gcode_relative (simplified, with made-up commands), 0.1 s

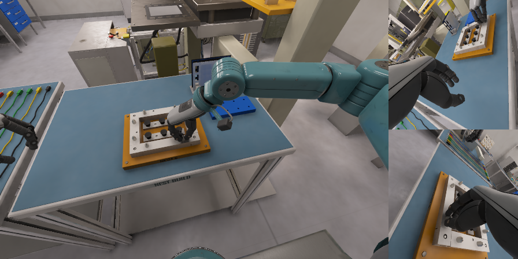R 461 -58 59, 1 -2 -100, 35 94 -1, 3, tips 15 37 125, 24 56 125, 6 55 126. L 450 320 136, 3 -3 -100, -70 71 -4, 29, tips 15 -25 124, 23 -69 125, 6 -69 126. Base. Head -14 50. Camera 164 -19 446, 63 -16 -76, -24 -97 0

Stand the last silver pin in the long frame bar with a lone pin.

T1 G91 G1 X-0.1 Y-0.4 Z0.7 A0.0 B0.0 C0.0 S0.0
T1 M100 (thumb) 0.2 -4.4 1.1
T1 M100 (index) 0.9 2.6 1.0
T1 M100 (middle) 0.1 1.4 0.8
T2 G91 G1 X0.0 Y0.0 Z0.0 A0.0 B0.0 C0.0 S29.3
